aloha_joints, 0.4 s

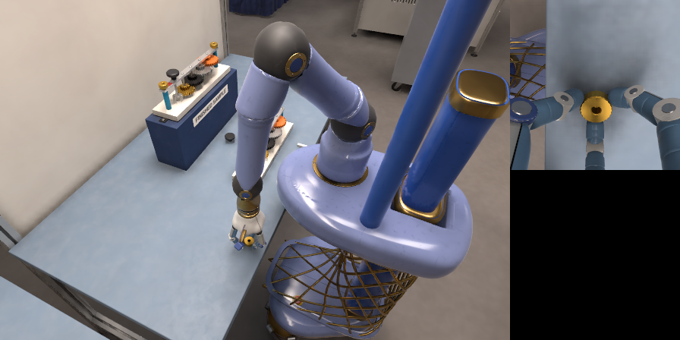R joints -60 39 -5 136 36 6 39, 232 251 18, 0 0 -100, 95 -31 0, 27, tips 0 -21 147, 20 12 147, -18 11 147. Torso joints 591. Base. Camera -8 682 822, 32 -62 -71, -89 -45 0
[-1.052, 0.687, -0.090, 2.373, 0.624, 0.103, 0.673, 0.19, 0.000, -0.021, 0.147, 0.020, 0.012, 0.147, -0.018, 0.011, 0.147, 0.591, 0.000, 0.000, 0.000]

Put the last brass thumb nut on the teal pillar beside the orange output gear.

[-1.054, 0.686, -0.093, 2.373, 0.624, 0.105, 0.674, 0.07, 0.000, -0.011, 0.143, 0.009, 0.005, 0.142, -0.004, 0.003, 0.141, 0.591, 0.000, 0.000, 0.000]
